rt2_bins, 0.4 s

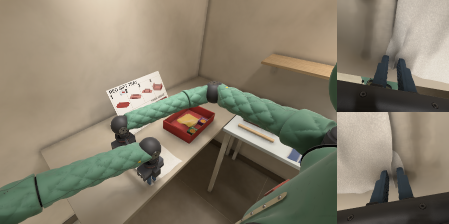R 721 147 13, 0 0 -100, -18 98 0, 16. L 527 112 14, 0 0 -100, 17 -99 0, 17. Base. Camera 150 326 701, 64 -50 -58, -60 -80 3

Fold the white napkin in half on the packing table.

0 127 134 128 127 128 128 185 126 134 128 128 128 128 179 128 128 128
